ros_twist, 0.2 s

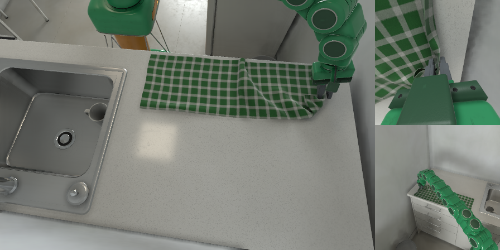R 856 -466 941, 29 -17 -94, 96 2 30, 16. Camera 491 -854 1564, -9 34 -93, 99 13 -5

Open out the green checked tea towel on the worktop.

twist: {linear: {x: 0.008, y: -0.101, z: 0.003}, angular: {x: -0.12, y: -0.16, z: -0.04}}
gripper: {position: 0.016}
